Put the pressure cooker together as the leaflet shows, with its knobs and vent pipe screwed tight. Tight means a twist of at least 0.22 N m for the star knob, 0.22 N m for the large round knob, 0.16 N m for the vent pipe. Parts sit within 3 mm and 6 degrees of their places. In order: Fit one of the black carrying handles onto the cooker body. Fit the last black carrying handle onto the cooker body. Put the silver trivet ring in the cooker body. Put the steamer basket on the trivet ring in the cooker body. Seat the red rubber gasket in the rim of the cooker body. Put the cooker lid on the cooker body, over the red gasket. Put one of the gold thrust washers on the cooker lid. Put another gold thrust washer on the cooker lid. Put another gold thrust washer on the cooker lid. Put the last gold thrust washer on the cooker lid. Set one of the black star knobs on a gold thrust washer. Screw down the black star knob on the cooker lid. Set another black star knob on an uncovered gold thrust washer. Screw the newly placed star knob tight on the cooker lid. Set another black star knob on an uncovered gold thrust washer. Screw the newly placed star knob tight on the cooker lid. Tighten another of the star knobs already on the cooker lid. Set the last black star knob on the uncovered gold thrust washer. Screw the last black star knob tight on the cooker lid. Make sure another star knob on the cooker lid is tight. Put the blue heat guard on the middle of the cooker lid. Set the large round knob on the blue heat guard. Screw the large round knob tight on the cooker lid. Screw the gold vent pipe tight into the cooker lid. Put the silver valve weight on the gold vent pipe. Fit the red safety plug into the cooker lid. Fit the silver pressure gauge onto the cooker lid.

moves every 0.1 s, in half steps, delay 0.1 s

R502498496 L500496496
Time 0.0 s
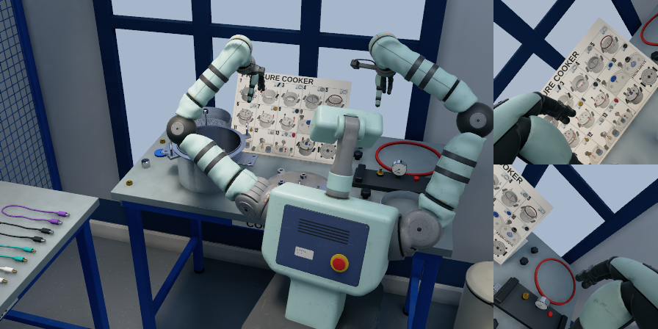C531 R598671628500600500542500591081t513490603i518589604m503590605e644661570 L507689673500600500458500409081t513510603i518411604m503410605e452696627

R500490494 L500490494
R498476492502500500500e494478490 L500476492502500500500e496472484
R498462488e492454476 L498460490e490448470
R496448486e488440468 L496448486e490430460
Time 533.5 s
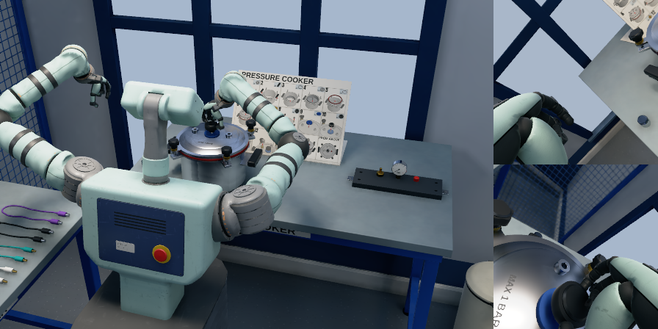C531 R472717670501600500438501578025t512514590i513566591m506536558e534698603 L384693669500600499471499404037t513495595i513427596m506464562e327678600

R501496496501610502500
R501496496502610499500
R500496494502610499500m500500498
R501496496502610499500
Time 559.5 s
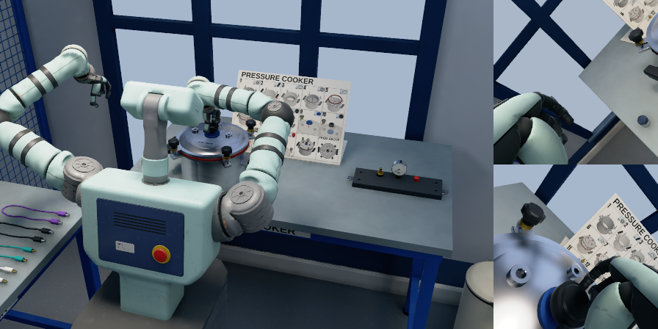C531 R472718669501600499532500595032t514510591i513570592m506538553e524676602 L384693669500600499471499404037t513495595i513427596m506464562e327677600

R502496499501388502500t499499500m500499506
R502496499501390502500m500500505
R500496500501390504500
R500496500501390504500
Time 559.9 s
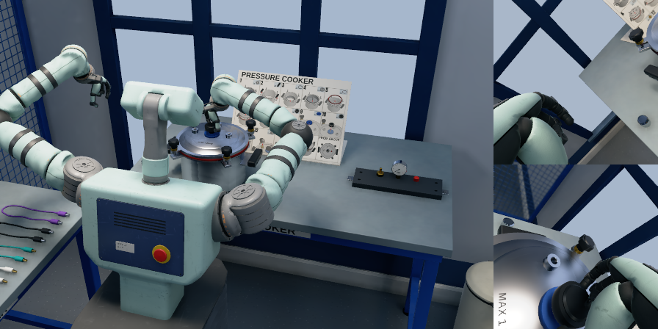C531 R472718670502600499451502587032t513509591i513570592m506536560e536691602 L384693670500600499471499404037t513495595i513427596m506464562e327677600

R499496498501392502500t500503499i500498499m499500501
R499496498501392502500t500505499i500495499
R499496496501398502500m500500501
R498498494502436501500t501505500i500500499
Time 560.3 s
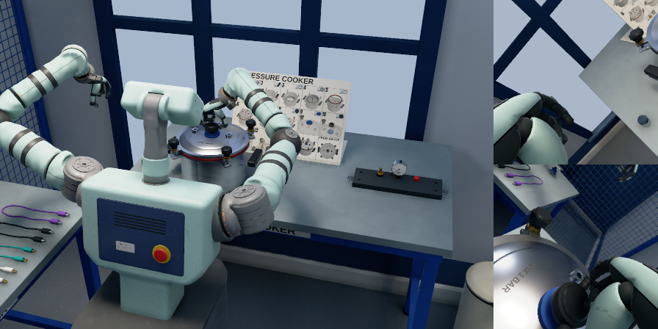C531 R471718670500600500402500522029t513511591i513568592m505536562e526697606 L384693670500600499471499404037t513495595i513427596m506464562e327677600

R500498494502486499500t501502500i500499500
R503496495499544498500t500503500i501497500m500500499
R505496496499590498500t500506499i501494499m500500497
R505496496501608498500t501508499i501492498
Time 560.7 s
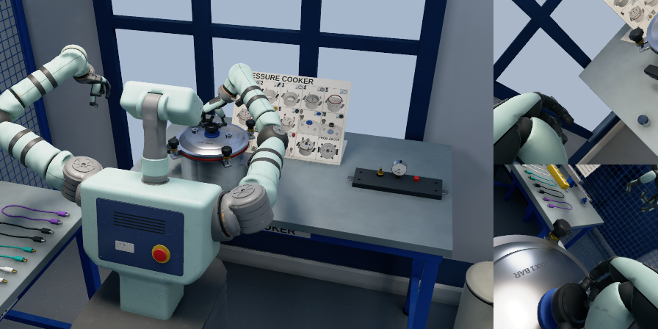C531 R471718670500600500400500509026t513513591i513567591m505537562e522697607 L383693670500600499471499404037t513495595i513427596m506464562e327677600

R503496495502610499500m500500497
R503496495502610501500t501507499i501492498m500500497
R503496495502608501500
R500496494502608501500m500500497
